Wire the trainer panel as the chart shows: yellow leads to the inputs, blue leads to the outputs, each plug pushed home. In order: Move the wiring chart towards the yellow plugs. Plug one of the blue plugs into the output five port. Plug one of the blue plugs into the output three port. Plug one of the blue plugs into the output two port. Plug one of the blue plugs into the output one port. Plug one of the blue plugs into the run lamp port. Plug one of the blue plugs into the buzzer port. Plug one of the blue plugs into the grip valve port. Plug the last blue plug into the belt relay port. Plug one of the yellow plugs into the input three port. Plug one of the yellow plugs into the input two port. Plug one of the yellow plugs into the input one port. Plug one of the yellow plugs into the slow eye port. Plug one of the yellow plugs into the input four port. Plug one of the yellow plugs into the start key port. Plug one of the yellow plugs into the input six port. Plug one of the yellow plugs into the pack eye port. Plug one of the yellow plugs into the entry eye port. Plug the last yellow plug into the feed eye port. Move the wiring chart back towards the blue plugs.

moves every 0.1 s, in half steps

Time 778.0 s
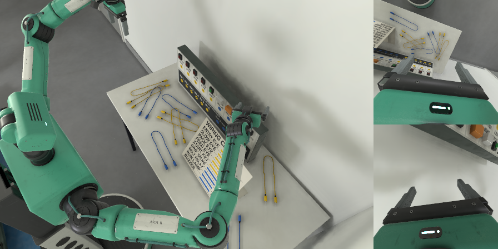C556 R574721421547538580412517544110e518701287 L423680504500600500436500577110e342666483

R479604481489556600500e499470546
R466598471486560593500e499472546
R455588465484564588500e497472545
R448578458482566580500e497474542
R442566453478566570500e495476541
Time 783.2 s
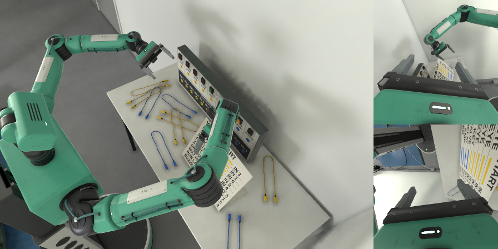C556 R521745380465585461576550542110e511678314 L477695457569501428433536436110e346702497

L540476546380454549500
L534498561377458554500
L527524566378462557500
L518554566378464559500
L507580560380468560500
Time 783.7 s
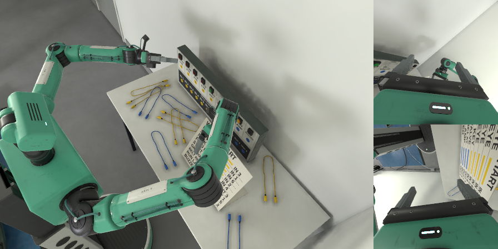C556 R521745380465585461576550542110e511678314 L485701473595486471471426439110e340714498

L495604545384470562500
L481618528388470562500e479536500
L470626508395472562500e482538499
L458630489404474563500
L446626474411476562500e483528497
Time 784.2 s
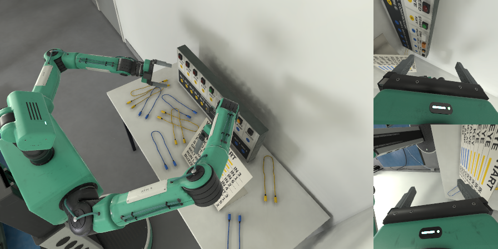C556 R521745380465585461576550542110e511678314 L477734477596527493528409530110e334724498

L437618461419478560500
L431608451428480558500e483524497
L427592446438482556500
L426578444446484554500e492518498
L430562446454486548500
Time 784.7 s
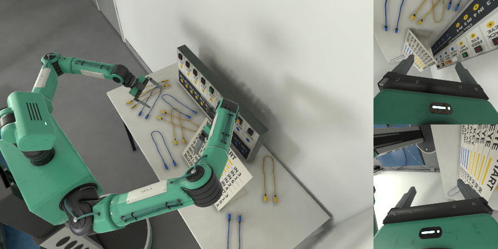C556 R521745380465585461576550542110e511678314 L461758466577561482550459576110e328729497

L437550450463490541500e495516497
L443536458470492536500
L453526466479494529500
L465518473485496522500e500510500
L477510480489498515500
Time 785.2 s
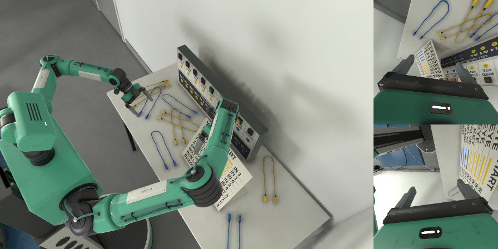C556 R521745380465585461576550542110e511678314 L446768455557576469550498586110e325732497

L488504489
hold
L498498499500500500500
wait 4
L498496496
hold
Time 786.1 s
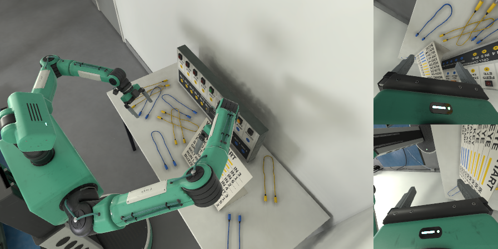C556 R521745380465585461576550542110e511678314 L445768455556577468550500587110e325732497

hold
L499498497
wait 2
B506500500
B515500500
B526500500
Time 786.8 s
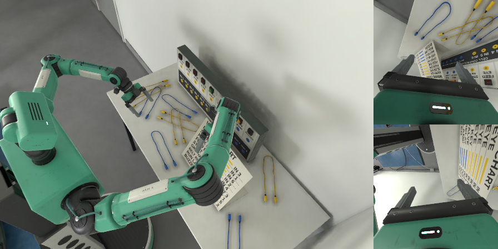C556 R524745382465585461576550542110e513678316 L448768457556576468550500587110e327732498

B536500500
B544500500
B549500500
B552500501
B552500501
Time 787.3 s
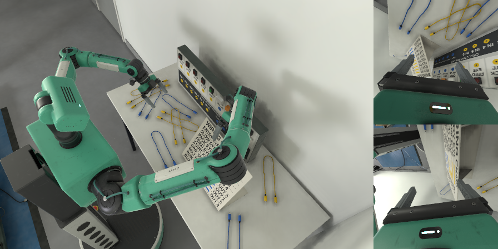C556 R543745398465585461576550542110e530679331 L467768473556577468550500587110e345732513

B548500500
B543500500
B536500500
B527500500
B516500500
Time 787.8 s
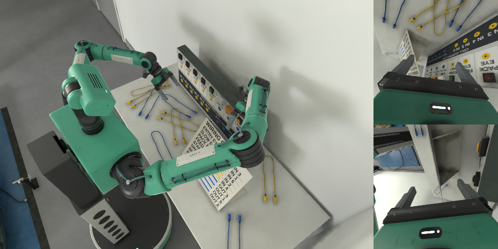C556 R558746411465585461576550542110e546678344 L482768486555577468550500587110e360732527

hold
hold
hold
hold
hold
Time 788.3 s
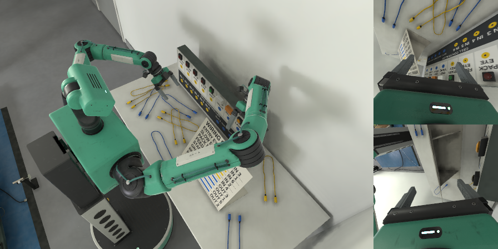C556 R558745411465585461576550542110e547678345 L482768485556577468550500587110e362732528

hold
hold
hold
hold
hold
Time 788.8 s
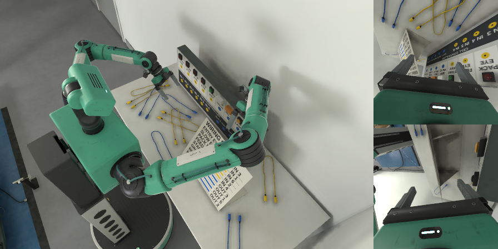C556 R558745411465585461576550542110e547678346 L482768486556577468550500587110e362732528

R499504495500500500495
R494512490500500500479
R492522482
R489532475500498500479
R486544469
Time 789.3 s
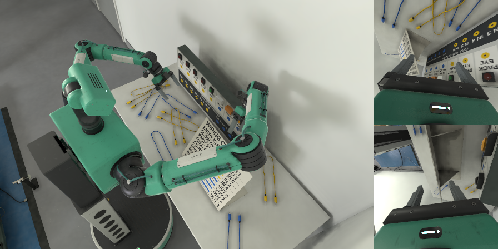C556 R556751407466585460575550542068e549680343 L482768486556577468550500587110e362732528

R483550465500498500485
R482554467
R479554469500500500496e517538475
R475554472
R473554475
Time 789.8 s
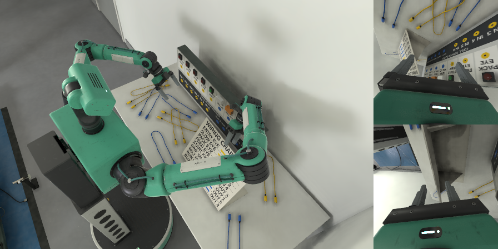C556 R551766399466585460575550543049e552687335 L482768486556577468550500587110e362732528

R470556480
R469554482e510538490
R472550484e512546486
R478542485
R484528488
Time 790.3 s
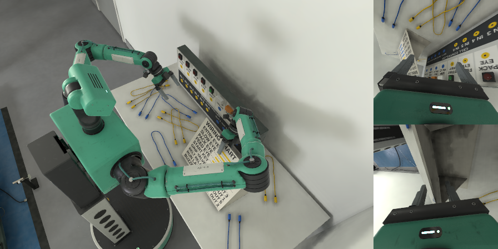C556 R545779395466585460575550543049e554696332 L482768486556577468550500587110e362732528

R488516493
R494506499
hold
hold
R499498497
R498498496500500500460
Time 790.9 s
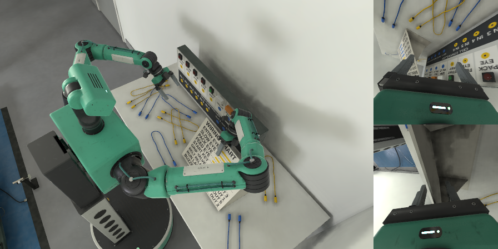C556 R544781395466585460575550543049e555697331 L482768486556577468550500587110e362732528

R498498496500500500460
R498498499501500498460
R500498500501500498478
hold
R499498497500500500500
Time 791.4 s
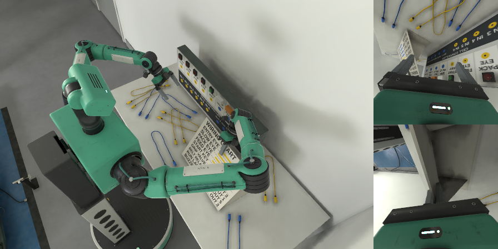C556 R544781395466585461575550543003e555697331 L482768486556577468550500587110e362732528

hold
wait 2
R498494499
R498490499
R498488499
R498488499
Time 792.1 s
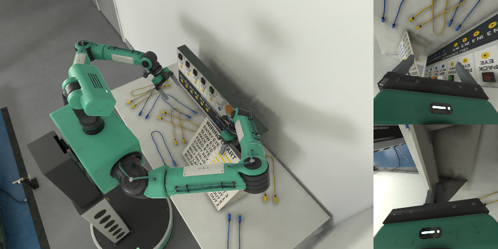C556 R544779395466585461575550543003e555696331 L482768486556577468550500587110e362732528

R498488499
R499486497
R499486497
R498488499
R497488498499500502500
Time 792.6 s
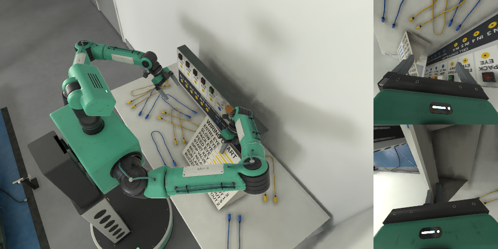C556 R544777395466585461575550543003e554695330 L482768486556577468550500587110e362732528

R497488498
R498492499
hold
hold
R499494497
R500490496500498500500
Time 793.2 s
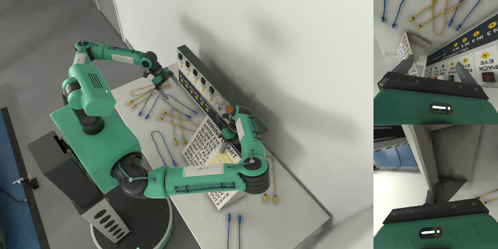C556 R544775395466585460575550543003e554695330 L482768486556577468550500587110e362732528

R504484493500496500500
R509480489500494500500
R514476483500492500500
R519478479500490500500
R525482473502486501500
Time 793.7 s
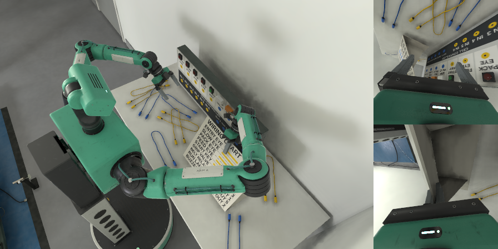C556 R548771391469585458572550549003e554693327 L482768486556577468550500587110e362732528

R531484467499482502500
R533488463499480502500
R535494463500478500500e497496485
R535498463500478500500
R535498463500478500500
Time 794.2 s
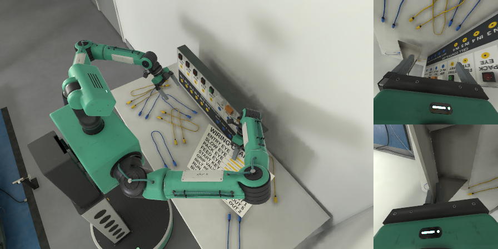C556 R557770382478585453561550562003e553693321 L482768486556577468550500587110e362732528

R536496461500478500500
R538496462500478500500
R537496464499478502500
R537496464499478502500
R536496465500478500500e496498484
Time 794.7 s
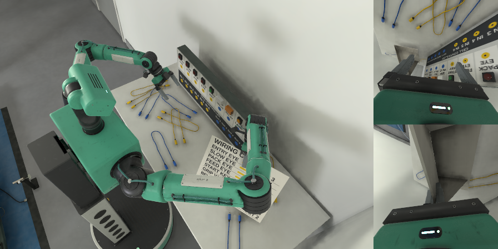C556 R568769372488585449546550573003e552694314 L482768486556577468550500587110e362732528

R537498464500478500500
R537496464500478500500
R537496464500478500500
R537496464498478499500
R537496464498478499500
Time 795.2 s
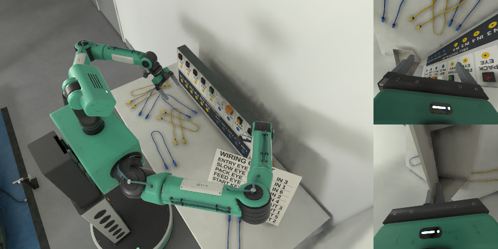C556 R579769363499585448530550581003e551695307 L482768485556577468550500587110e362732528

R536496465500478500500e495500481
R538498466499478502500
R538498466499478502500
R538498466500478500500
R538496466500478500500
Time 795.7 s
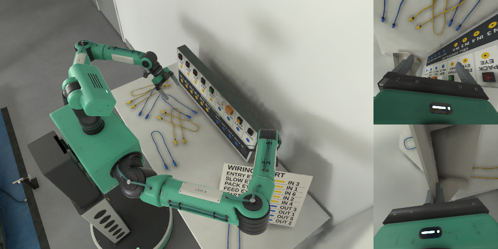C556 R589770354510586449512550586003e549697300 L482768485556577468550500587110e362732528

R536494465498478499500e495522472
R536496465498478499500
R538498466500478500500
R539496469500478500500
R537494468500478500500e492524474
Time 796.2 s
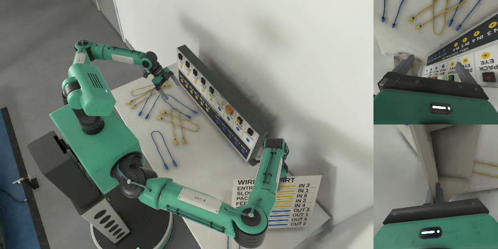C556 R600770345521586452494550587003e546701292 L482768485556577468550500587110e362732528

R537494468500478500500
R537496468500478500500
R536494470498478499500
R533496471498478499500e491522479
R536496470500478500500
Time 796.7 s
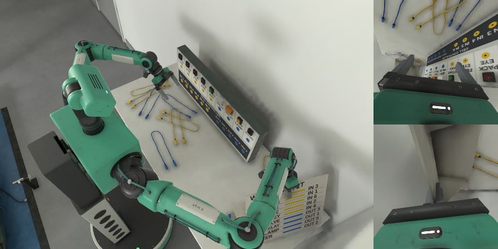C556 R611769337530586458476550583003e543707284 L482768485556577468550500587110e362732528

R537496468500478500500
R537494468498478499500
R535496472498478499500
R533496475500480500500
R527496477500482500500
